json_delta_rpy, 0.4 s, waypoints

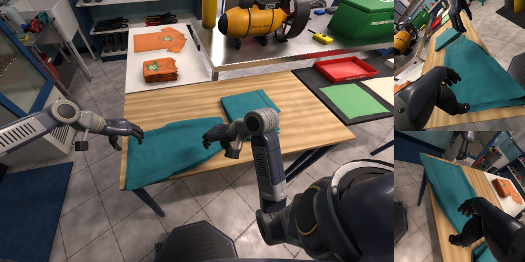R 379 -165 907, -5 -5 -100, 70 71 -7, 65, tips 15 7 124, 21 87 126, 4 87 125, -13 87 122, -27 89 109. L 475 160 912, -1 2 -100, -21 98 2, 63, tips 15 -9 124, 21 -86 125, 4 -87 125, -13 -87 122, -27 -86 110. Base. Camera 92 -28 1443, 59 -12 -80, -22 -98 -1

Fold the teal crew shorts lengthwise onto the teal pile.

{"right": {"position": {"x": 12.9, "y": 81.0, "z": -5.9}, "rotation": {"roll": 2.1, "pitch": -1.6, "yaw": 19.8}, "grip": 0.64, "thumb": {"thumb_x": 0.0, "thumb_y": 2.4, "thumb_z": 0.0}, "index": {"index_x": 0.0, "index_y": -2.2, "index_z": 0.0}, "middle": {"middle_x": 0.3, "middle_y": -2.0, "middle_z": 0.0}, "ring": {"ring_x": 0.0, "ring_y": -1.2, "ring_z": 0.0}, "little": {"little_x": 0.0, "little_y": -2.0, "little_z": 0.0}}, "left": {"position": {"x": 67.3, "y": -82.9, "z": -6.4}, "rotation": {"roll": -1.6, "pitch": -0.6, "yaw": -5.6}, "grip": 0.64, "thumb": {"thumb_x": 0.0, "thumb_y": -0.1, "thumb_z": 0.0}, "index": {"index_x": 0.0, "index_y": 1.4, "index_z": 0.0}, "middle": {"middle_x": -0.1, "middle_y": 2.9, "middle_z": 0.0}, "ring": {"ring_x": 0.0, "ring_y": 1.4, "ring_z": 0.0}, "little": {"little_x": -0.8, "little_y": -1.6, "little_z": -0.7}}, "base": {"forward": -0.2, "left": 0.0, "turn_left": 0.0}}
